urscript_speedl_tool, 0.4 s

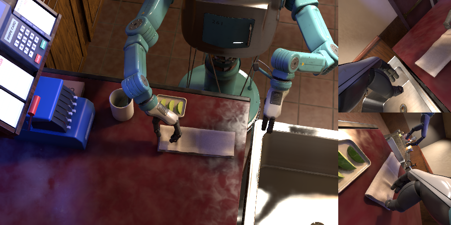R -13 1572 832, -5 94 -32, 95 -5 -30, 32, tips 15 24 124, 21 71 126, 4 71 126. L 315 1501 840, -2 100 -8, 21 8 97, 24, tips 15 -27 125, 21 -66 126, 4 -66 125. Camera 1612, 0 86 51, 100 0 0

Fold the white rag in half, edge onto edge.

speedl(in_tool([0.014, 0.001, 0.059, 0.02, 0.00, -0.01]), a=5) # right
rq_move(169) # right
set_thumb([0.000, 0.000, 0.000]) # right
set_index([0.000, 0.000, 0.000]) # right
set_middle([0.000, 0.000, 0.000]) # right
speedl(in_tool([0.000, 0.000, 0.000, 0.00, 0.00, 0.00]), a=5) # left
rq_move(191) # left
set_thumb([0.000, 0.000, 0.000]) # left
set_index([0.000, 0.000, 0.000]) # left
set_middle([0.000, 0.000, 0.000]) # left
